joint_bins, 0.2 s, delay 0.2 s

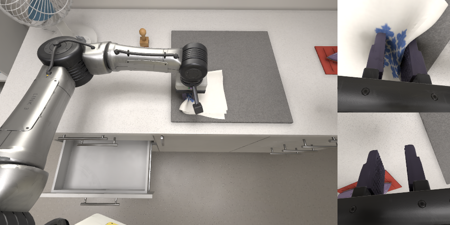R joints 103 56 -96 88 -83 95 -146, 562 -380 1105, 0 0 -100, 3 100 0, 30. L joints 77 23 -86 100 78 -88 93, 498 36 937, 1 -5 -100, -28 96 -5, 23. Torso joints 333. Base. Camera 213 18 1456, 34 12 -93, 32 -95 0

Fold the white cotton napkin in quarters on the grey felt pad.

128 128 128 128 128 128 128 81 128 127 128 126 128 128 128 95 128 128 128 128
